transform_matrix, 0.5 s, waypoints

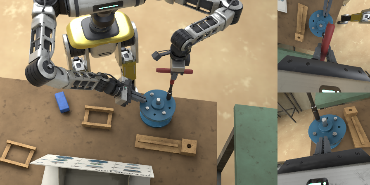R 358 83 896, 25 80 -55, 95 -30 0, 3. L 379 192 1072, -1 0 -100, -95 31 0, 17. Base. Camera 1249 -288 2466, -50 20 -84, 28 96 6
right matrix: 0.159 0.955 0.250 0.358 0.526 -0.297 0.797 0.083 0.836 0.005 -0.549 0.896; gripper: 0.003
left matrix: -0.312 -0.950 -0.006 0.379 -0.950 0.312 -0.004 0.192 0.006 0.005 -1.000 1.072; gripper: 0.017
base: 0.000 0.000 0.000

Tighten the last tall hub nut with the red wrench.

right matrix: 0.166 0.955 0.246 0.357 0.536 -0.297 0.790 0.083 0.828 0.001 -0.561 0.890; gripper: 0.007
left matrix: -0.304 -0.953 -0.007 0.382 -0.953 0.304 -0.004 0.191 0.006 0.006 -1.000 1.077; gripper: 0.000
